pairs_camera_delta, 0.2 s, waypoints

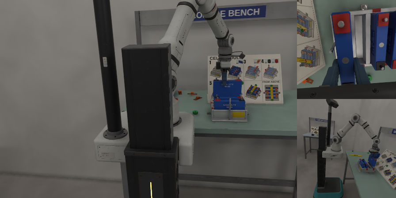R 412 -90 1412, 5 95 31, -18 31 -93, 27. Base. Camera 532, -6 -95 -31

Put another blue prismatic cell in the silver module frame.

position x=+0 y=+8 z=+2 rotation rx=+0.0 ry=+0.1 rz=-0.3 grip=-27 | base forward=+0 left=+0 turn_left=+0.0
